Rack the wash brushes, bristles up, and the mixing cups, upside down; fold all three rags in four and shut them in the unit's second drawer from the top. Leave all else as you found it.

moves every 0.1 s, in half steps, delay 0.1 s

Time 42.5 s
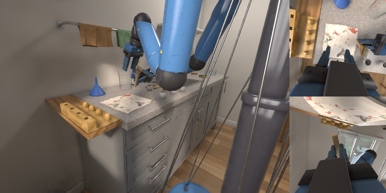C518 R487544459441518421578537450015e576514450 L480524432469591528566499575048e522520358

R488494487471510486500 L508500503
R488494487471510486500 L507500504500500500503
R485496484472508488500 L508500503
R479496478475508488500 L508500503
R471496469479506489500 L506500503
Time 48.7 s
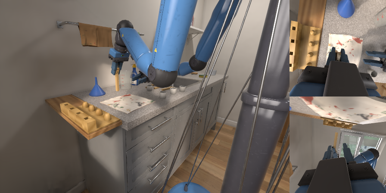C518 R487545461438522424577537448035e578515449 L459530436469591528567499574018e516518363

R514506517534492512500 L478498485
R514506517532494511500 L476498487
R515504519532494511500 L476500487
R515504519532492511500 L476500487
R515506519534492512500 L475500485
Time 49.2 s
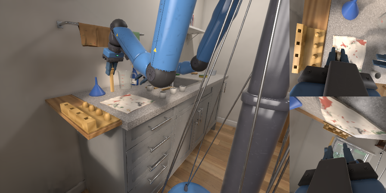C518 R491547467440538430574560469035e580516449 L453530431469591528567500574018e514518362

R515506519534494512500 L475500485
R514504520532494511500 L476498487
R512504522532492511500 L475498488
R512504519532492511500 L474498487
R514504520532494511500 L475500485
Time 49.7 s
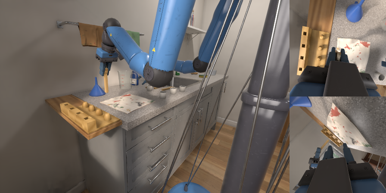C518 R495548473439552440567574495035e583517446 L446530428469591528567500574018e512518362

R514504520534494512500 L475500485
R514502520534494512500 L474498487
R512502522532494511500 L475498488
R512502522532492511500 L475498488
R513502523532492511500 L475498488
